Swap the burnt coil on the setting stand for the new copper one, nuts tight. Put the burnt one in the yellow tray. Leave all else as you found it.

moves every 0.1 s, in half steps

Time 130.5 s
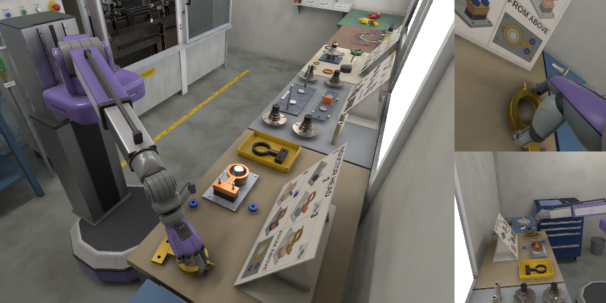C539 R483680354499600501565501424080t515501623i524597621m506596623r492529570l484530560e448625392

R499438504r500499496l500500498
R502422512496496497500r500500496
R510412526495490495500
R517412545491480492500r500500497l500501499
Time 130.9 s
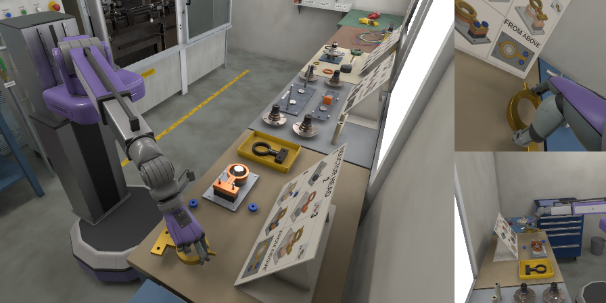C539 R484668356502600499567498426080t515501623i524597621m507596623r492528566l483530558e447615395

R527414569486470489500
R536422589480460486500
R543432605478454486500r500501497
R546442613480448488500
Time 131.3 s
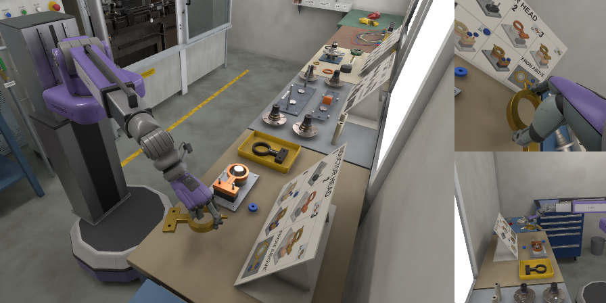C539 R491653371512599488582484446080t516501623i524597621m507595623r492529565l483531556e444606409

R548458622483444493500
R548472624488442500500
R550486624491440505500
R550496626494438509500
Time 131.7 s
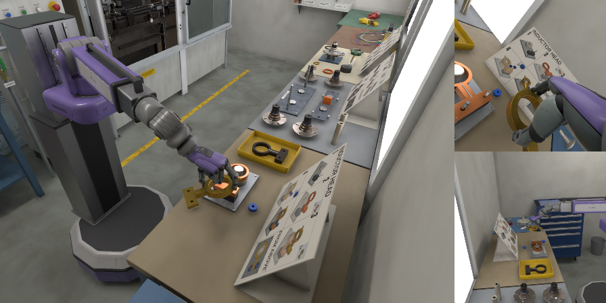C539 R501647395519597484596479483080t516501623i524597621m507595623r492529564l483531556e447603423

R550508624496438513500
R550518622499438520500
R549528616500440524500
R545532607504444527500i498477503
